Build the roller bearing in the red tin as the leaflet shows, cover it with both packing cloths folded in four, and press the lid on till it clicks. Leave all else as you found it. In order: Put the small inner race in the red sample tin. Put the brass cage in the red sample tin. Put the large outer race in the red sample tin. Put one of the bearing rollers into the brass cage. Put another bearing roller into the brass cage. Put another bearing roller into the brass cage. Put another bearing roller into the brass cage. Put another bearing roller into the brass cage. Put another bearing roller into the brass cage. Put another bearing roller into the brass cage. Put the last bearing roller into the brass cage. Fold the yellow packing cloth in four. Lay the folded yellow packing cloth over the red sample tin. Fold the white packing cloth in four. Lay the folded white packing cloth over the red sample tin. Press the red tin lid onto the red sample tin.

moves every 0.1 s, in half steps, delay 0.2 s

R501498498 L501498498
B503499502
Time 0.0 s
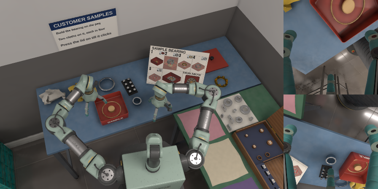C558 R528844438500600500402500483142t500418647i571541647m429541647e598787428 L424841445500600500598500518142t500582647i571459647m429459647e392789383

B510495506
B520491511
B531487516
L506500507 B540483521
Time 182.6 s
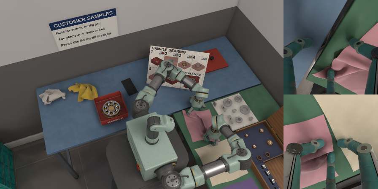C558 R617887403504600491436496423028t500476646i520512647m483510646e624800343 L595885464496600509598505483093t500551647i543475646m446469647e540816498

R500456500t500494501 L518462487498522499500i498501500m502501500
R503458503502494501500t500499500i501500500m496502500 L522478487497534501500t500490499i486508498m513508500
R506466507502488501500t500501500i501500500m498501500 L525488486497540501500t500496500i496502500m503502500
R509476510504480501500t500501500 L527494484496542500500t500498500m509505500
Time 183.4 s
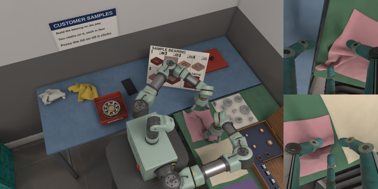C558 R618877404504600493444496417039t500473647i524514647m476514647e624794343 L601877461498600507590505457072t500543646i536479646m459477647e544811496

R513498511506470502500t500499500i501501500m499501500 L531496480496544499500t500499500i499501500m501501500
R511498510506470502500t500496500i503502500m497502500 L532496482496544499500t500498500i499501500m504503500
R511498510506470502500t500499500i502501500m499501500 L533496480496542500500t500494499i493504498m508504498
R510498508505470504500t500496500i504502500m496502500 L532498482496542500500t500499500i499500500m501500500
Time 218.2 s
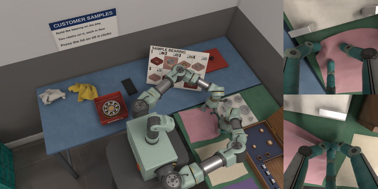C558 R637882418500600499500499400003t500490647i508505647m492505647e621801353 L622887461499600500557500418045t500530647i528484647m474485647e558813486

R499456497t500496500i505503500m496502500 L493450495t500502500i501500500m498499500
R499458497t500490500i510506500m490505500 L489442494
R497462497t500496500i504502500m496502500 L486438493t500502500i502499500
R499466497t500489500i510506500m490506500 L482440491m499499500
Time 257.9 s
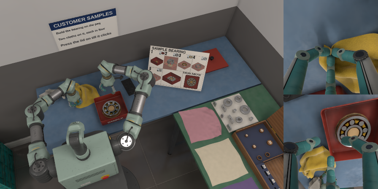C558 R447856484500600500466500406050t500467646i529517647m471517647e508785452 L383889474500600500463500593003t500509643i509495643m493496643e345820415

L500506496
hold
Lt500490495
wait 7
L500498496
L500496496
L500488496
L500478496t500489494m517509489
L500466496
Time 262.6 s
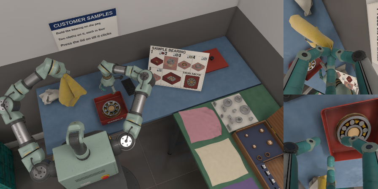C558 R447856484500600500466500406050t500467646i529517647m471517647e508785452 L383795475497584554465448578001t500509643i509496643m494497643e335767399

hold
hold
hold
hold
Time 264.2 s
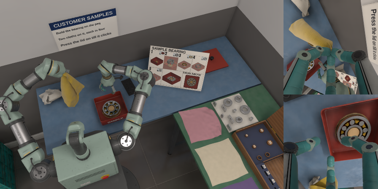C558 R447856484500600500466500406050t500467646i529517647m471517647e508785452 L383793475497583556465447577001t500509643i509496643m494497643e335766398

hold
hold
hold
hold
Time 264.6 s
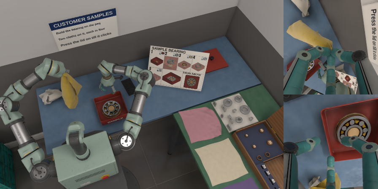C558 R447856484500600500466500406050t500467646i529517647m471517647e508785452 L383793475497583556465447577001t500509643i509496643m494497643e335766398

hold
hold
hold
hold
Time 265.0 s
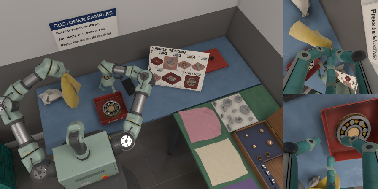C558 R447856484500600500466500406050t500467646i529517647m471517647e508785452 L383793475497583556465447577001t500509643i509496643m494497643e335766398

hold
hold
hold
hold
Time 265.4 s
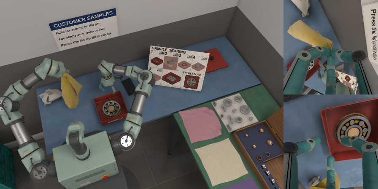C558 R447856484500600500466500406050t500467646i529517647m471517647e508785452 L383793475497583556465447577001t500509643i509496643m494497643e335766398

hold
hold
hold
hold
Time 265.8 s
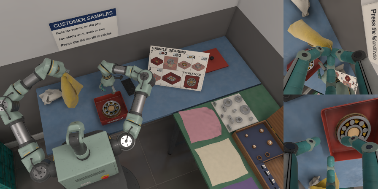C558 R447856484500600500466500406050t500467646i529517647m471517647e508785452 L383793475497583556465447577001t500509643i509496643m494497643e335766398

hold
hold
hold
hold
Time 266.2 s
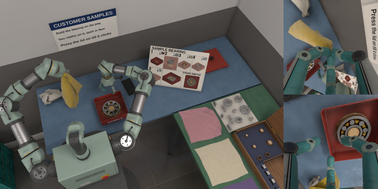C558 R447856484500600500466500406050t500467646i529517647m471517647e508785452 L383793475497583556465447577001t500509643i509496643m494497643e335766398

hold
hold
hold
hold
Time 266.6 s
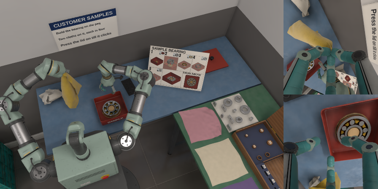C558 R447856484500600500466500406050t500467646i529517647m471517647e508785452 L383793475497583556465447577001t500509643i509496643m494497643e335766398

hold
hold
hold
hold
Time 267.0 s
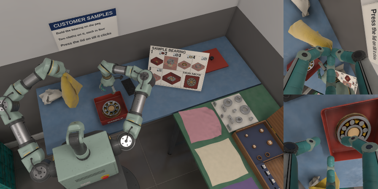C558 R447856484500600500466500406050t500467646i529517647m471517647e508785452 L383793475497583556465447577001t500509643i509496643m494497643e335766398

hold
hold
hold
hold
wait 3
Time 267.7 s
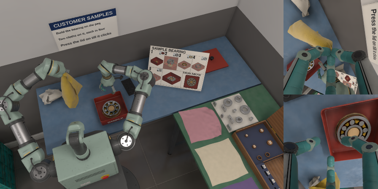C558 R447856484500600500466500406050t500467646i529517647m471517647e508785452 L383793475497583556465447577001t500509643i509496643m494497643e335766398

hold
R497496497501498503500 L498496495502502501500
R497494497500496504500
R495492496500494511500 L496496494501506503500
R493490495501492515500 L498496495500508506500
R491488495502488522500 L496494494499510508500
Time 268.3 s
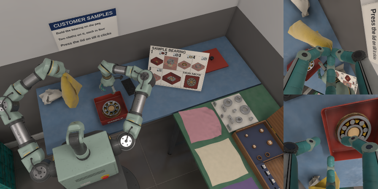C558 R446856484499600500467500406050t500467646i529517647m471517647e509785452 L383793475497583556465446577001t500509643i509496643m494497643e334766398

R488486493504484525500 L496492492498512510500
R487484495504480529500 L493492489500516511500
R485484494505478534500 L492490488500520513500
R482484496504478536500 L490490488500522513500
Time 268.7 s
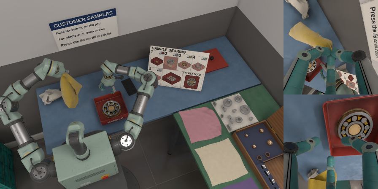C558 R444854483487599501474497403050t500467646i529517647m471517647e515788450 L383792474497583556473446579001t500509643i509496643m494497643e334765397

R481484495503478537500 L492490488499524515500
R481482495504478536500 L492490488498524516500
R481484495504478536500 L490490488500524517500
R481484495506478536500 L490490488500524517500
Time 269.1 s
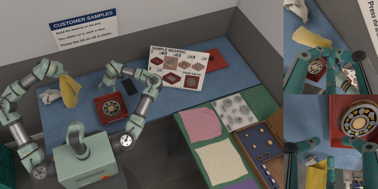C558 R441852483467594499488495401050t500467646i529517647m471517647e523794448 L381791473497583556487444582001t500509643i509496643m494497643e333764395

R479486494503478537500 L490490486500524517500
R477486494503478537500 L492490486498526516500
R478486496504478536500 L492490486498526516500
R478486496504478536500 L490490486498526516500
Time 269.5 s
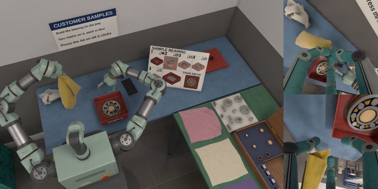C558 R438850482451587497500496400050t500467646i529517647m471517647e527798447 L380790471497583556502444583000t500509643i509496643m494497643e332763394

R478488496506478536500 L490490486500524517500
R476490495508482537500 L490490486500524517500
R475490493511486538500t500499500m499501500 L490490488500524517500
R473490492515490540500 L492490488498526516500
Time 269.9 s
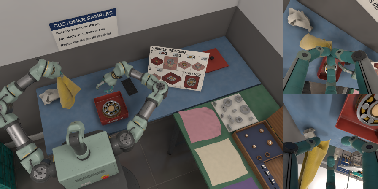C558 R433847482433574490515500401050t500467646i529517647m471517647e530806445 L379789469497583556522446581000t500509643i509496643m494498643e331761391

R473488492516490538500t500499500i501501500 L492490488498526516500
R470490493516490538500 L492488486498526516500
R470490495516492538500 L490488488500524517500
R468492495516492538500 L490490488500524517500
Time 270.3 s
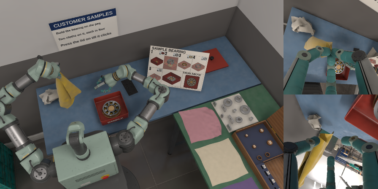C558 R428846481419558490521512403052t500466646i529517647m470517647e532813444 L378788468497583555539450577000t500509643i509496643m494498643e330759389

R468492495518492539500t500499500i501500500m499500500 L490492488500524517500
R468494495518492539500 L490490486498526516500
R468494495517492540500t500499500 L490490486498526516500
R466496494515492540500 L492490488499524515500
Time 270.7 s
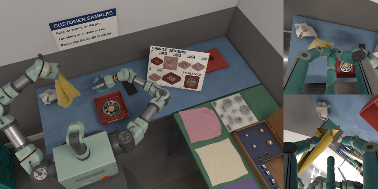C558 R423844481409540490522526406053t500465646i530517647m470517647e532822443 L376786466497583556555455571000t500509643i509496644m494498643e329758387

R465496496516490538500 L492492488499522515500
R467496496515492535500 L493492489500518513500
R470496495515492533500t500499500i501501500m499501500 L493492491500516511500
R474496495512494530500 L495492492501514509500
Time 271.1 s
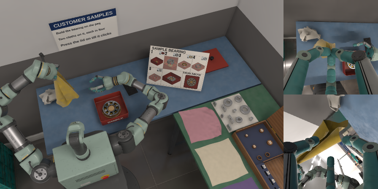C558 R417843480403520488519539410054t500465647i531517647m470517647e529833443 L375785465497583555568461563000t500509643i509496644m494498643e328757385

R479496494510494525500 L495494492500512506500
R482496496506496517500 L496494492500508506500
R487496495506498513500
L498496495499502502500
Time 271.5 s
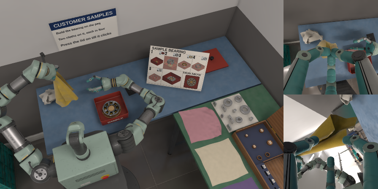C558 R413843480401504485515547413056t500464647i531518647m469518647e524841442 L374784464497583555574465557000t500509643i509496644m494498643e327756384

R497496497 L500498496500502500500
hold
hold
hold
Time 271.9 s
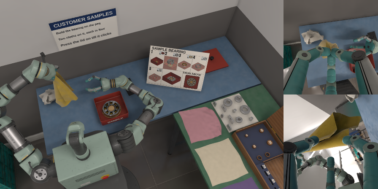C558 R412842480401500484514550414056t500464647i531518647m469518647e523843442 L374784464497583555576466556000t500509643i509496644m494498643e327756384

hold
hold
hold
hold
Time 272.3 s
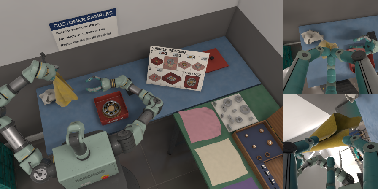C558 R412842480401500484514550414056t500464647i531518647m469518647e523843442 L374784464497583555576466556000t500509643i509496644m494498643e327756384

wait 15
R495498496
R489498494
R479500492
R471500491
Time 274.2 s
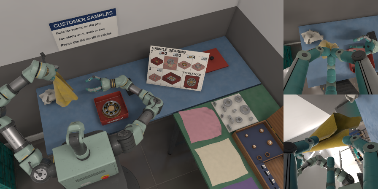C558 R412842480401500484514550414056t500464647i531518647m469518647e523843442 L374784464497583555576466556000t500509643i509496644m494498643e327756384

R462500488
R452500486
R442502483
R436504483t500501500i499499500m501499500e454506519
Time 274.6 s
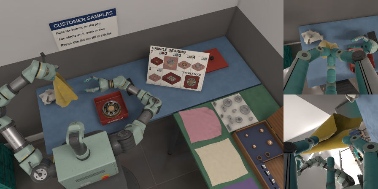C558 R407843479401500484514550414056t500464647i531518647m469518647e520844444 L374784464497583555576466556000t500509643i509496644m494498643e327756384

R432504481
R434502482500500500500
R436500483t500504499i495497498m505497498
R442498485t500502500i498499500m502499500
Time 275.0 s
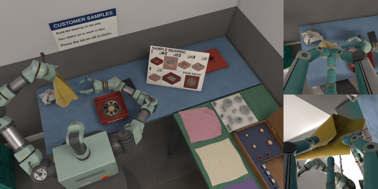C558 R397844476401500484514550414055t500464647i531518647m469518647e513845446 L374784464497583555576466556000t500509643i509496644m494498643e327756384

R450498486t500503500i495497499m505497499
R459500489t500500501i501501501m499501501
R471498491
R481498495t500499500
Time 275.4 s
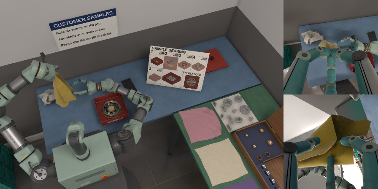C558 R387844474401500484514550414047t500467646i527515646m473515646e506846448 L374784464497583555576466556000t500509643i509496644m494498643e327756384

R491496497
hold
hold
hold
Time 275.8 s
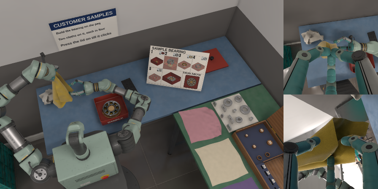C558 R384844473401500484514550414050t500467647i529517647m471517647e504846449 L374784464497583555576466556000t500509643i509496644m494498643e327756384

hold
hold
hold
hold
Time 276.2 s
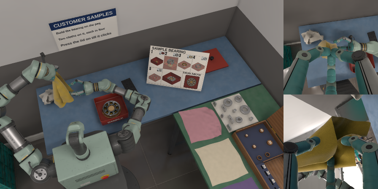C558 R384844473401500484514550414051t500467647i529517647m471517647e504846449 L374784464497583555576466556000t500509643i509496644m494498643e327756384

hold
hold
hold
hold
